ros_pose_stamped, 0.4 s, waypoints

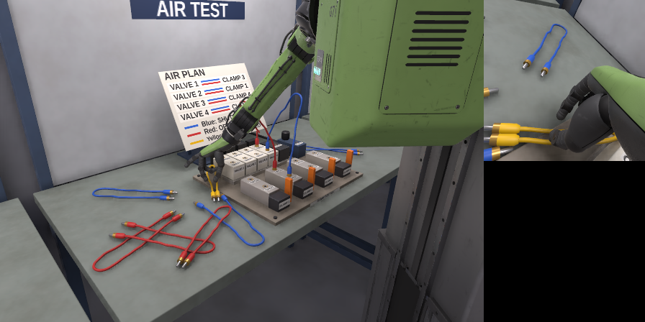R 305 -542 890, 4 13 -99, 97 -25 0, 1, tips 19 32 124, 21 63 125, 6 33 91, -17 144 97. Base. Camera 257 429 1361, -5 -92 -39, -100 5 0
pose: {position: {x: 0.3047, y: -0.5417, z: 0.8899}, orientation: {x: -0.789, y: -0.611, z: -0.054, w: 0.041}}
gripper: {position: 0.0012}
thumb: {thumb_x: 0.0190, thumb_y: 0.0321, thumb_z: 0.1245}
index: {index_x: 0.0208, index_y: 0.0632, index_z: 0.1254}
middle: {middle_x: 0.0055, middle_y: 0.0333, middle_z: 0.0913}
ring: {ring_x: -0.0172, ring_y: 0.1443, ring_z: 0.0974}
base: {forward: 0.0000, left: 0.0000, turn_left: 0.000}

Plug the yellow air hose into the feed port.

pose: {position: {x: 0.3055, y: -0.5415, z: 0.8792}, orientation: {x: -0.789, y: -0.611, z: -0.053, w: 0.042}}
gripper: {position: 0.0007}
thumb: {thumb_x: 0.0191, thumb_y: 0.0322, thumb_z: 0.1245}
index: {index_x: 0.0208, index_y: 0.0638, index_z: 0.1256}
middle: {middle_x: 0.0056, middle_y: 0.0332, middle_z: 0.0913}
ring: {ring_x: -0.0171, ring_y: 0.1446, ring_z: 0.0971}
